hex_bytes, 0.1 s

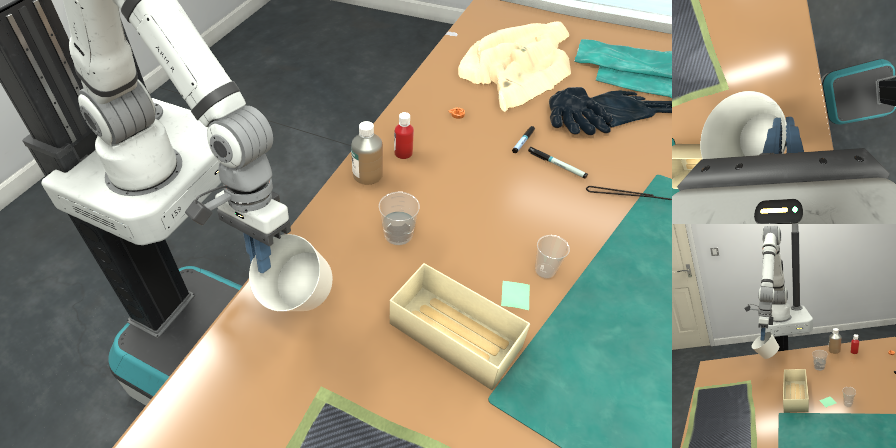R -166 686 561, -2 98 -18, -78 10 62, 6. Camera 832, -5 73 68, 100 7 0

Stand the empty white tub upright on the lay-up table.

88680D85780B8E3804FFF
